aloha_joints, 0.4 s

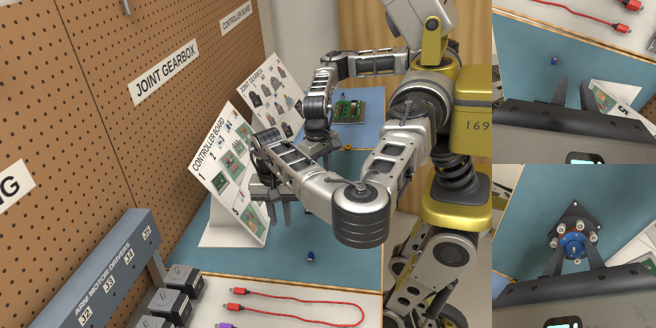R joints 88 -5 -92 97 -92 88 126, 303 107 103, 0 0 -100, 40 92 0, 40. L joints 84 90 -82 128 91 -92 -37, 310 360 132, 0 0 -100, 96 26 0, 24. Torso joints 439. Base. Camera -72 987 728, 50 -70 -50, -86 -49 -18
[1.464, 1.572, -1.426, 2.228, 1.595, -1.599, -0.647, 0.21, 1.541, -0.082, -1.608, 1.701, -1.601, 1.544, 2.194, 0.36, 0.439, 0.000, 0.000, 0.000]

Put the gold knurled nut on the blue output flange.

[1.465, 1.572, -1.425, 2.229, 1.596, -1.600, -0.646, 0.21, 1.596, -0.068, -1.545, 1.717, -1.539, 1.594, 2.196, 0.36, 0.439, 0.000, 0.000, 0.000]
